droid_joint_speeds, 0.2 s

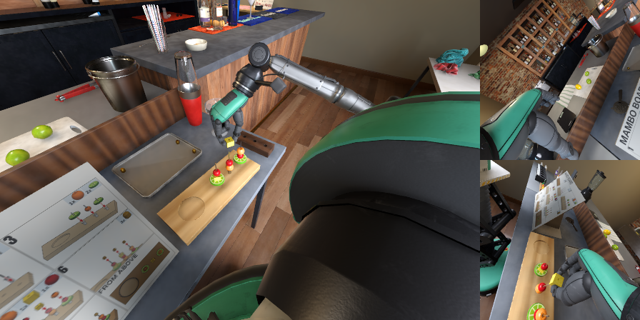R joints 15 74 -5 112 109 -83 -50, 374 -297 174, -7 1 -100, 25 97 -1, 9, tips 15 29 124, 15 62 126, 6 45 65, -10 42 58, -22 41 53. L joints 84 121 -39 123 115 -67 -7, 320 422 454, 35 10 -93, -91 28 -31, 96, tips 15 12 123, 21 -106 124, 4 -106 125, -13 -107 122, -28 -104 102. Torso joints 332. Base. Head -43 46. Camera 78 -55 508, 48 -47 -74, -68 -73 3

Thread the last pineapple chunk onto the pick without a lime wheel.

[-0.20, 0.01, 0.03, 0.01, -0.08, 0.13, -0.05, 1.00, 0.000, 0.000, 0.000, 0.000, 0.000, 0.000, 0.000, 0.000, 0.000, 0.000, 0.000, 0.000, 0.000, 0.000, 0.000, 0.01, 0.01, 0.00, 0.00, 0.00, 0.00, 0.00, 0.00, 0.000, 0.000, 0.000, 0.000, 0.000, 0.000, 0.000, 0.000, 0.000, 0.000, 0.000, 0.000, 0.000, 0.000, 0.000, 0.000, 0.000, 0.000, 0.00, 0.00, 0.00]
